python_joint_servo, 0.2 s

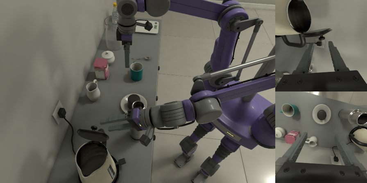R joints 31 6 68 4 84 7, 375 -400 362, 0 -1 -100, 62 78 0, 80. L joints -26 19 96 33 26 -130, 611 -202 314, 65 -61 -45, 34 -29 89, 42. Torso joints 296. Camera 755 127 936, -40 -48 -78, -78 62 2
right.servo_j([0.547, 0.100, 1.189, 0.063, 1.458, 0.123])
right.gripper.move(0.080)
left.servo_j([-0.459, 0.325, 1.675, 0.583, 0.453, -2.273])
left.gripper.move(0.042)
torso.move(0.296)

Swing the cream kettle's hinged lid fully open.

left.servo_j([-0.445, 0.254, 1.665, 0.607, 0.461, -2.299])
left.gripper.move(0.055)
